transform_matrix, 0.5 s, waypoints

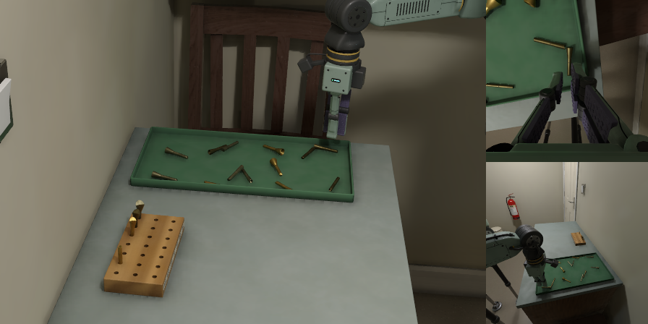R 524 -208 61, 2 1 -100, -25 -97 -1, 12. Base. Camera 635 1270 790, 4 -87 -49, -100 -7 4
matrix: 0.969 -0.248 0.018 0.524 -0.248 -0.969 0.007 -0.208 0.016 -0.011 -1.000 0.061; gripper: 0.012
base: 0.000 0.000 0.000

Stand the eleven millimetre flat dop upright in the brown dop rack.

matrix: 0.968 -0.252 0.007 0.520 -0.252 -0.968 -0.001 -0.213 0.007 -0.001 -1.000 0.037
base: 0.001 -0.001 -0.001
